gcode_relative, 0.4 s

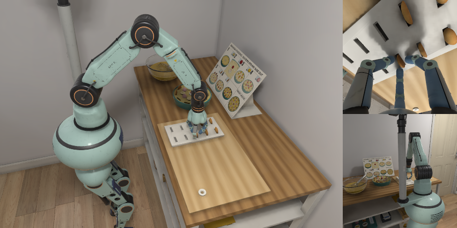R 469 -129 45, 1 0 -100, 50 -87 0, 28, tips 0 -22 147, 19 11 147, -19 11 147. Base. Camera 104 -980 921, 21 74 -63, 96 -27 0

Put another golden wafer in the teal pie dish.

G91 G1 X-0.2 Y-0.1 Z-1.9 A0.0 B0.0 C0.5 S21.6
M100 (thumb) 0.0 4.9 0.0
M100 (index) -3.8 -1.8 0.1
M100 (middle) 4.1 -2.2 0.0
